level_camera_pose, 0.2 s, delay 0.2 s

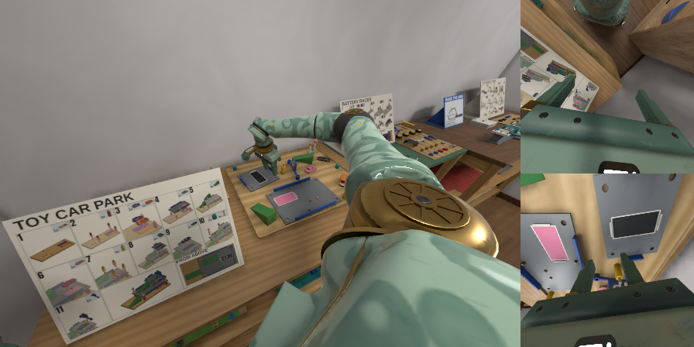R 46 457 602, 21 96 17, -63 0 78, 47. L -320 280 -24, 1 100 0, -58 1 -81, 110. Base. Head -54 39. Camera 543, 0 62 78, 100 0 0
R512614401521596517437500578047 L420570244501600500442501419110 B500500500 E500500

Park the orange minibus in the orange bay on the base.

R528614398521598503489500599047
